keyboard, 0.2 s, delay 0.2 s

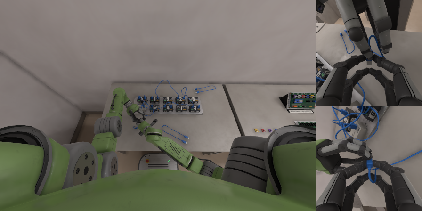R -127 743 263, -43 74 51, 55 67 -50, 6, tips 18 -10 145, 18 12 146, -18 4 147, -18 -5 147. L -123 759 300, 56 66 -50, -82 35 -45, 10, tips 19 12 146, 18 -13 146, -18 -5 146, -18 5 146. Base. Head 0 60. Camera 842, 0 87 49, 100 0 0

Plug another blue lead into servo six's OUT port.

R> x6 L> z7 thumb 0 5 0 index 0 -4 1 middle 0 -5 0 ring 0 5 0
